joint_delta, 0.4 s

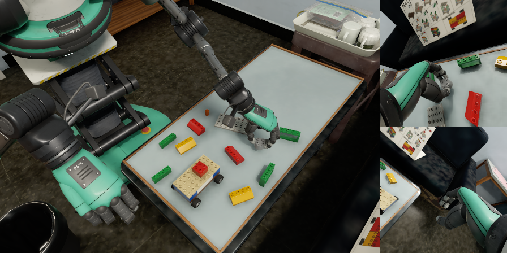R joints 50 28 -24 122 26 -96 26, 575 -142 258, 0 0 -100, 98 17 0, 29, tips 15 25 124, 24 69 125, 6 69 125, -10 40 66, -22 39 60. L joints 31 33 -22 104 1 -77 62, 579 288 57, 0 0 -100, -83 -56 0, 23, tips 15 -28 124, 25 -67 125, 6 -66 125, -9 -40 58, -21 -39 53. Torso joints 58. Camera 837 -145 699, -54 38 -76, 65 76 -8

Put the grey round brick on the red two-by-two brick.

R499500500499500502500501t500500500m500500500r500500499l500500500 L503503470573505463483485t504467485i496520493m499518492r499498498l500499499
